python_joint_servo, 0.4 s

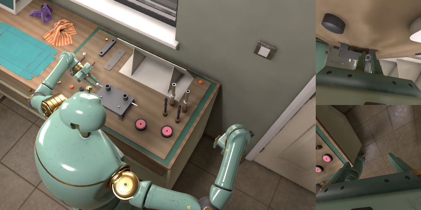R joints 105 65 -72 91 -147 146 148, 498 -416 1058, 0 0 -100, 0 -100 0, 110. L joints -5 46 30 97 144 -118 -41, 373 405 849, 21 -79 -57, 97 26 0, 17. Torso joints 258. Base. Camera -4 -502 2248, 34 35 -88, 72 -69 0
right.servo_j([1.834, 1.127, -1.248, 1.589, -2.561, 2.555, 2.588])
right.gripper.move(0.110)
left.servo_j([-0.085, 0.806, 0.520, 1.700, 2.520, -2.063, -0.718])
left.gripper.move(0.017)
torso.move(0.258)
base.move(0.000, 0.000, 0.000)

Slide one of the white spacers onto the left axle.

left.servo_j([-0.077, 0.797, 0.508, 1.717, 2.503, -2.050, -0.710])
left.gripper.move(0.000)
